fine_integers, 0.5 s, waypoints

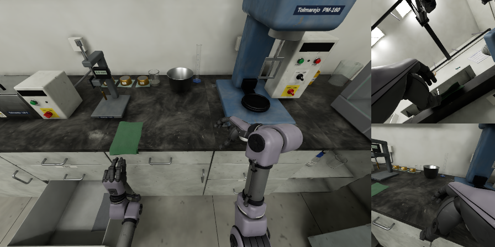R 602 -135 931, 12 52 -84, 99 1 15, 78, tips 15 0 125, 25 93 126, 5 93 125, -11 40 66, -27 38 59. L 558 279 805, 93 0 36, 36 1 -93, 33, tips 16 -25 123, 23 -72 125, 5 -74 125, -11 -40 65, -27 -38 59. Base. Head 0 46. Camera 241 0 1370, 70 0 -72, 0 -100 0
60244,-13508,93106,-19084,-20092,-6921,7789,1484,26,12472,2469,9284,12557,500,9348,12523,-1132,4014,6569,-2703,3756,5948,55830,27925,80496,-9285,9392,-13560,3273,1554,-2511,12343,2275,-7207,12487,500,-7360,12473,-1132,-3996,6469,-2707,-3767,5858,0,0,0,12,7994

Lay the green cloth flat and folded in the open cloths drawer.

60290,-13497,93153,-18962,-19970,-6964,7802,1497,31,12475,2492,9364,12545,500,9366,12523,-1153,4018,6528,-2732,3749,5957,57830,27927,80496,-8119,8119,-14112,4103,1510,-1898,12416,2298,-7464,12522,500,-7535,12517,-1129,-3992,6590,-2707,-3765,5976,-27,43,3,21,7997
